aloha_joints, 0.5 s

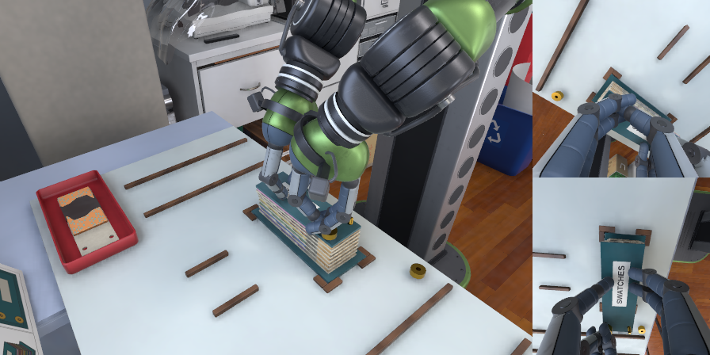R joints -46 15 58 -33 -44 -126, 463 116 95, 0 0 -100, -98 -18 0, 19, tips 0 -19 146, 12 18 147, -12 17 146. L joints 8 0 77 41 -64 101, 488 213 99, 2 0 -100, 55 -83 1, 0, tips 0 -3 141, 12 11 140, -12 9 140. Torso joints 815. Base. Camera 748 465 446, -46 -66 -60, -81 59 -3
[0.144, 0.004, 1.351, 0.716, -1.110, 1.755, 0.00, 0.000, -0.003, 0.141, 0.012, 0.011, 0.140, -0.012, 0.009, 0.140, -0.809, 0.259, 1.018, -0.582, -0.763, -2.191, 0.15, 0.000, -0.019, 0.146, 0.012, 0.018, 0.147, -0.012, 0.017, 0.146, 0.815, 0.000, 0.000, 0.000]

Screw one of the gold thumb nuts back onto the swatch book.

[0.151, -0.004, 1.373, 0.697, -1.134, 1.771, 0.00, 0.000, -0.009, 0.138, 0.012, 0.009, 0.141, -0.012, 0.008, 0.141, -0.808, 0.259, 1.013, -0.583, -0.761, -2.190, 0.16, 0.000, -0.019, 0.146, 0.012, 0.018, 0.146, -0.012, 0.017, 0.147, 0.815, 0.000, 0.000, 0.001]
